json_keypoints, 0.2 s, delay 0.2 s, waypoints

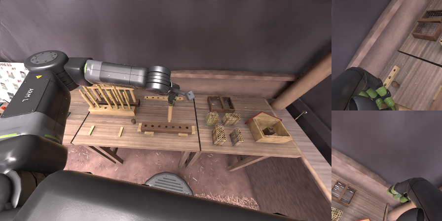R 412 -396 630, 0 0 -100, 100 0 0, 96, tips 15 -12 123, 21 106 124, 4 106 125, -13 107 122, -28 104 102. L 428 48 271, 2 7 -100, -95 30 0, 0, tips 16 -43 124, 21 -55 122, 3 -61 123, -12 -71 122, -27 -73 109. Base. Head 10 52. Camera 66 11 672, 60 11 -79, 17 -98 0
{"right": {"points": [411.5, -395.7, 750.2, 354.1, -395.5, 629.9, 470.1, -395.6, 630.5], "thumb": [15.0, -11.9, 123.1], "index": [21.1, 105.6, 124.2], "middle": [3.9, 106.2, 125.3], "ring": [-12.5, 106.7, 121.6], "little": [-28.2, 104.3, 102.2]}, "left": {"points": [425.6, 40.1, 391.0, 418.1, 51.2, 271.3, 437.2, 45.2, 271.2], "thumb": [16.2, -43.4, 123.6], "index": [20.9, -54.7, 121.8], "middle": [3.0, -60.6, 122.7], "ring": [-12.4, -70.7, 121.6], "little": [-27.4, -72.9, 109.2]}, "base": [0.0, 0.0, 0.000], "head": [0.175, 0.908]}

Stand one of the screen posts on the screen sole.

{"right": {"points": [411.9, -395.6, 750.2, 353.8, -395.5, 630.2, 469.8, -395.6, 630.2]}, "left": {"points": [425.3, -16.6, 385.4, 419.1, -4.0, 265.8, 437.7, -11.4, 265.7], "thumb": [15.4, -57.8, 117.8], "index": [20.3, -49.4, 119.6], "middle": [4.7, -52.5, 119.2], "ring": [-12.5, -71.6, 121.6], "little": [-27.3, -72.7, 109.2]}, "base": [0.1, -0.2, 0.000]}
